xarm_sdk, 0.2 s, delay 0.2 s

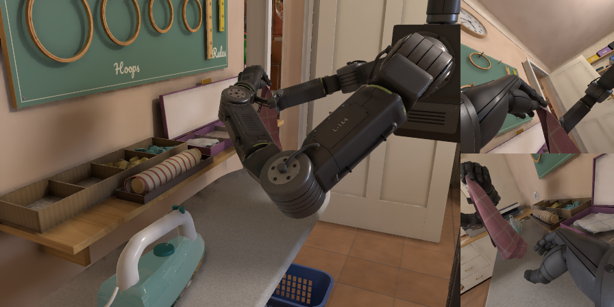R 517 -126 1032, -70 54 -47, 61 79 0, 40, tips 12 13 104, 18 66 105, 3 66 105, -11 66 102, -23 68 92. L 454 28 1218, 2 -93 -36, -24 35 -91, 0, tips 10 -43 103, 22 -39 104, 3 -44 108, -11 -38 102, -23 -40 92. Base. Camera -9 1013 1366, 48 -82 -30, -86 -50 0
right.set_servo_cartesian([517.1, -126.1, 1032.0, 180.0, -61.9, 142.1])
right.set_gripper_position(420)
right.move_thumb(12.3, 13.2, 104.4)
right.move_index(17.7, 65.7, 105.2)
right.move_middle(3.3, 65.7, 105.4)
right.move_ring(-10.6, 65.9, 102.1)
right.move_little(-22.8, 67.9, 91.7)
left.set_servo_cartesian([453.7, 27.9, 1218.0, -111.9, -12.2, -173.8])
left.set_gripper_position(0)
left.move_thumb(10.4, -42.6, 103.4)
left.move_index(21.5, -38.6, 104.4)
left.move_middle(3.4, -44.3, 108.3)
left.move_ring(-10.6, -38.2, 102.4)
left.move_little(-22.8, -39.7, 92.0)
base.move(0.0, 0.0, 0.0)

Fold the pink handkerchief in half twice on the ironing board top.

right.set_servo_cartesian([496.9, -125.3, 1032.3, 178.5, -54.3, 146.0])
right.set_gripper_position(422)
right.move_thumb(12.4, 13.2, 104.4)
right.move_index(17.7, 64.7, 105.3)
right.move_middle(3.4, 65.3, 105.3)
right.move_ring(-10.6, 66.1, 102.1)
right.move_little(-22.9, 67.2, 91.7)
left.set_servo_cartesian([457.7, 28.0, 1219.5, -111.9, -12.3, -175.6])
left.move_thumb(14.9, -60.4, 94.9)
left.move_index(16.2, -29.2, 99.7)
left.move_middle(3.9, -33.5, 102.7)
left.move_little(-22.8, -39.6, 92.0)
base.move(-0.1, -0.1, 0.0)
